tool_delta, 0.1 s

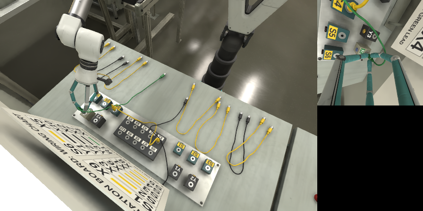R -339 601 293, -36 81 -46, -50 -58 -64, 11, tips 0 -13 199, 9 2 199, -13 5 201. Base. Camera 688, -2 89 46, 100 2 0

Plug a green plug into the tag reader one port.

R501496505500500500489t500500500i489500497m513495495 B500500500
